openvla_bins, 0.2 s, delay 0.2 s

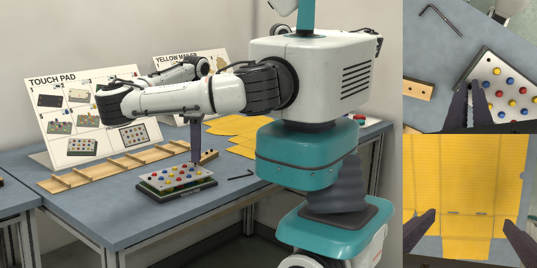R 261 -88 1606, 0 95 30, 61 24 -76, 126. L -16 67 1325, 0 95 30, -14 30 -95, 8. Base. Camera 1354, 0 -95 -30

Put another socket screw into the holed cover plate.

128 128 128 128 128 128 250 129 131 129 128 128 128 11 128 128 128
